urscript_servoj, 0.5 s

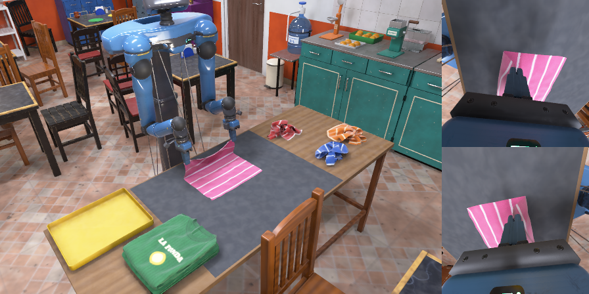R joints -5 -9 131 -1 -112 -85, 386 -193 922, 17 0 -98, -98 2 -17, 2. L joints -15 -8 129 -3 -112 -76, 385 144 922, 17 0 -99, 99 -1 17, 2. Torso joints 708. Base. Camera 1628 -953 1981, -65 52 -56, 64 76 -3
servoj([-0.0875, -0.1616, 2.2823, -0.0177, -1.9474, -1.4752]) # right
rq_move(250) # right
servoj([-0.2638, -0.1382, 2.2578, -0.0501, -1.9567, -1.3351]) # left
rq_move(250) # left
set_torso([0.708])
set_base([0.000, 0.000, 0.0000])

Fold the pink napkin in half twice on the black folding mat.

servoj([-0.0719, 0.0436, 2.0692, -0.0111, -1.9618, -1.4882]) # right
rq_move(255) # right
servoj([-0.2063, 0.0524, 2.0556, -0.0381, -1.9608, -1.3872]) # left
rq_move(255) # left
set_base([0.000, 0.000, 0.0001])
